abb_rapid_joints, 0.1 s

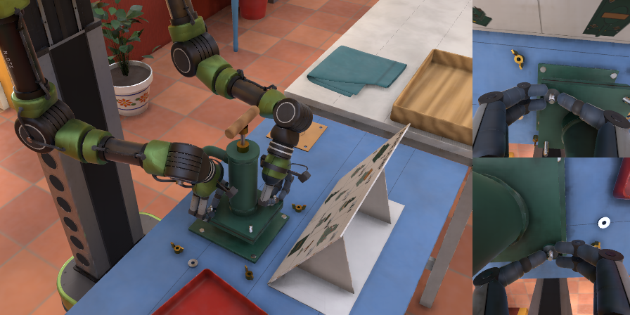R joints -13 -5 99 42 -83 102, 419 -59 837, 0 5 -100, 0 -100 -5, 12, tips 0 -16 129, 12 13 131, -12 13 131. L joints -11 13 78 39 -83 99, 536 58 837, 0 0 -100, 0 -100 0, 13, tips 0 17 129, 12 -13 131, -12 -14 131. Torso joints 710. Base. Camera 953 -737 1737, -43 64 -64, 84 55 -1
T_ROB_R: MoveAbsJ [-13.4,-5.2,98.6,41.6,-83.5,102.0], vmax, fine, tool0;
T_ROB_R: g_MoveTo 11.7;
T_ROB_R: Set_thumb [0.0,-15.7,128.8];
T_ROB_R: Set_index [11.5,13.2,131.1];
T_ROB_R: Set_middle [-11.5,13.0,130.7];
T_ROB_L: MoveAbsJ [-11.4,12.9,77.6,39.4,-83.1,99.0], vmax, fine, tool0;
T_ROB_L: g_MoveTo 13.4;
T_ROB_L: Set_thumb [0.0,17.0,129.3];
T_ROB_L: Set_index [11.5,-13.4,130.7];
T_ROB_L: Set_middle [-11.5,-13.6,130.8];
Set_torso [710.4];
Set_base [0.0,0.0,0.0];

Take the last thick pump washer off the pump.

T_ROB_R: MoveAbsJ [-13.4,-5.2,98.4,41.6,-83.4,102.0], vmax, fine, tool0;
T_ROB_R: g_MoveTo 0.0;
T_ROB_R: Set_thumb [0.0,-12.1,126.8];
T_ROB_R: Set_index [11.5,11.3,129.0];
T_ROB_R: Set_middle [-11.5,10.0,128.7];
T_ROB_L: MoveAbsJ [-11.4,13.0,77.5,39.4,-83.1,99.0], vmax, fine, tool0;
T_ROB_L: g_MoveTo 8.2;
T_ROB_L: Set_thumb [0.0,13.2,128.0];
T_ROB_L: Set_index [11.5,-12.2,129.6];
T_ROB_L: Set_middle [-11.5,-12.4,129.7];
Set_base [0.1,-0.1,0.0];
